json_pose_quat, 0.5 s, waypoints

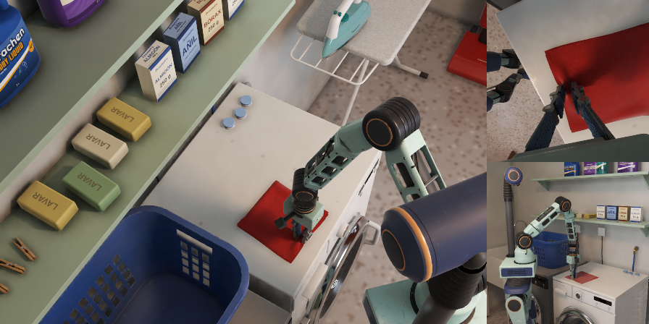R 379 232 873, 1 0 -100, 78 63 0, 17. Camera -382 515 2478, 55 -9 -83, -23 -97 -4
{"arm": {"position": [0.379, 0.232, 0.873], "rotation": [0.003, 0.430, 0.903, 0.001], "gripper": 0.017}}

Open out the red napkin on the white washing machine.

{"arm": {"position": [0.386, 0.237, 0.887], "rotation": [0.003, 0.430, 0.903, 0.002], "gripper": 0.006}}
